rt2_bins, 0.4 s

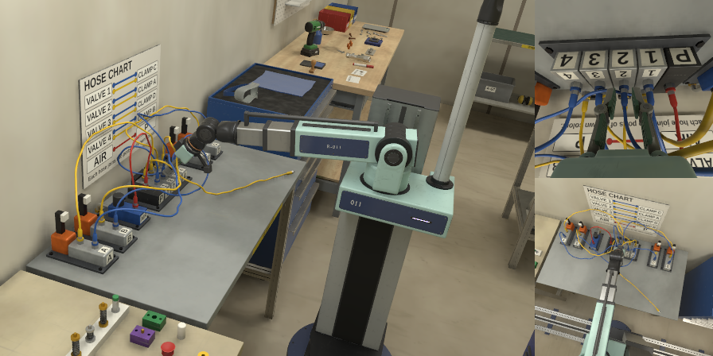R 111 -730 92, 1 -59 -81, 100 1 0, 26. Base. Camera 1712 33 1020, -86 -22 -46, -30 94 12

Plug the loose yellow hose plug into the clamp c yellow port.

0 125 199 152 162 129 130 186 128 128 128
